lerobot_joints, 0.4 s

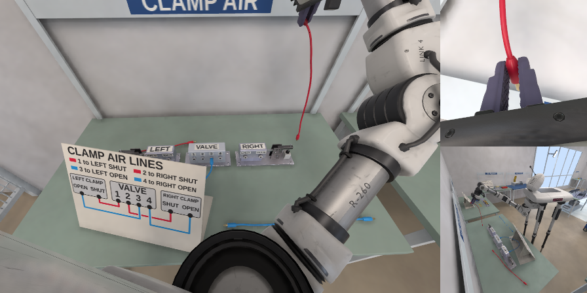R joints 40 112 -63 64 81 -91 -8, 914 -50 486, 59 0 -81, -47 82 -34, 12. Torso joints 687. Base. Head 16 49. Camera 245 22 625, 63 18 -76, 27 -96 0
{"j1.pos": 39.6, "j2.pos": 111.7, "j3.pos": -62.6, "j4.pos": 64.5, "j5.pos": 81.5, "j6.pos": -91.3, "j7.pos": -8.0, "grip.pos": 11, "t1.pos": 686.6, "forward.pos": 0.0, "left.pos": 0.0, "turn_left.pos": 0.0, "pan.pos": 15.9, "tilt.pos": 49.1}

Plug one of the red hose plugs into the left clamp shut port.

{"j1.pos": 53.5, "j2.pos": 110.6, "j3.pos": -55.0, "j4.pos": 85.3, "j5.pos": 88.9, "j6.pos": -97.4, "j7.pos": -21.9, "grip.pos": 0, "t1.pos": 686.8, "forward.pos": 0.0, "left.pos": 0.0, "turn_left.pos": 0.0, "pan.pos": 15.9, "tilt.pos": 49.0}
